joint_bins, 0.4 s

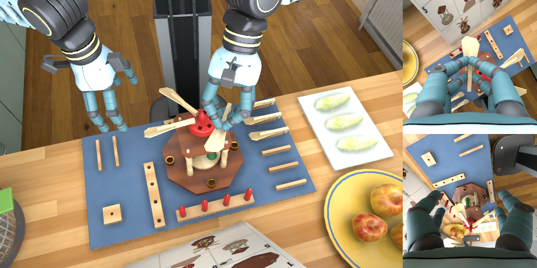R joints 90 40 -74 92 -84 98 62, 509 -139 243, 3 17 -98, -99 14 0, 99, tips 19 -58 131, 19 58 131, -19 58 131, -19 -58 131. L joints 103 31 -89 92 -95 76 -50, 574 60 260, 40 -19 -90, -38 -93 2, 0, tips 19 4 130, 19 -7 131, -19 -10 131, -19 10 131. Torso joints 786. Base. Camera 886 -4 738, -51 4 -86, 8 100 0

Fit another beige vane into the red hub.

128 128 128 128 128 128 128 226 128 128 128 128 128 128 128 128 128 128 128 128 128 95 123 103 118 132 159 0 128 128 128 128 128 128 128 128 128 128 128 128 128 128 128 128
